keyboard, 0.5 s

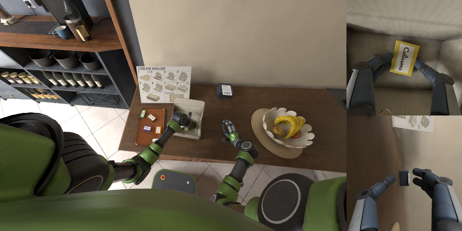R 366 749 376, -25 12 96, -3 -99 12, 36, tips 0 -27 145, 12 26 147, -12 26 147. L 115 817 382, 4 97 25, 98 1 -17, 45, tips 0 29 145, 12 -31 146, -12 -34 146. Base. Camera 839, 0 86 51, 100 0 0

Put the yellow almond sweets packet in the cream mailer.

L> z16 thumb 0 12 1 index 0 -7 0 middle 0 -10 1
